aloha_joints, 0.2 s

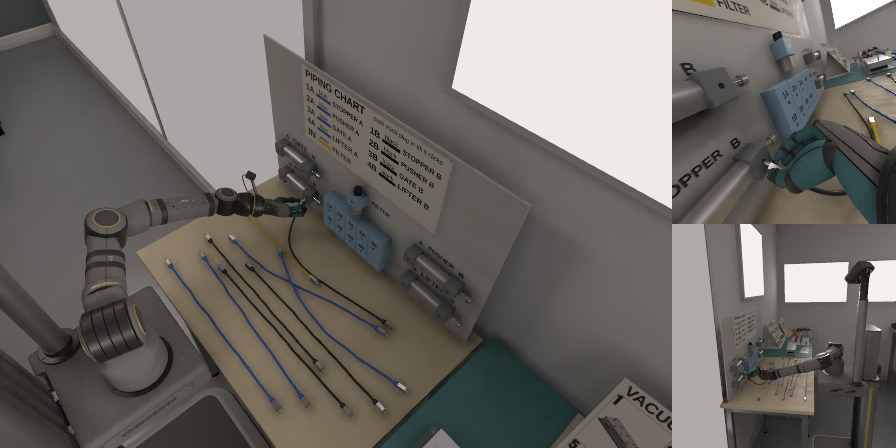R joints 104 -85 110 86 -3 23 171, 637 158 81, 91 11 -40, 12 -99 -1, 12, tips 13 28 104, 18 50 104, 3 55 106. Torso joints 571. Base. Camera 106 -616 1058, 43 49 -75, 76 -65 1
[1.807, -1.480, 1.916, 1.505, -0.057, 0.407, 2.977, 0.15, 0.013, 0.028, 0.104, 0.018, 0.050, 0.104, 0.003, 0.055, 0.106, 0.571, 0.000, 0.000, 0.000]

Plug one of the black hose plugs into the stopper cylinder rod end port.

[1.807, -1.480, 1.916, 1.505, -0.057, 0.408, 2.977, 0.21, 0.013, 0.024, 0.104, 0.018, 0.054, 0.105, 0.003, 0.056, 0.105, 0.571, 0.000, 0.000, 0.000]
